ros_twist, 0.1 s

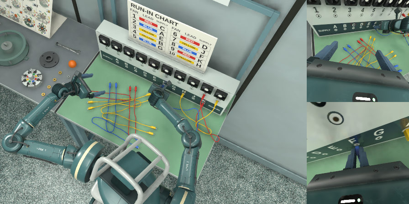R 637 136 59, 70 12 -70, 0 -98 -17, 11. L 415 412 211, 75 -39 -53, -46 -89 0, 110. Base. Camera -140 -139 1593, 40 16 -90, 46 -88 4

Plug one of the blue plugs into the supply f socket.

right_twist: {linear: {x: 0.025, y: 0.001, z: 0.000}, angular: {x: 0.00, y: 0.00, z: 0.00}}
right_gripper: {position: 0.000}
left_twist: {linear: {x: 0.000, y: 0.000, z: 0.000}, angular: {x: 0.00, y: 0.00, z: 0.00}}
left_gripper: {position: 0.110}
cmd_vel: {linear: {x: 0.000, y: 0.000}, angular: {z: 0.00}}
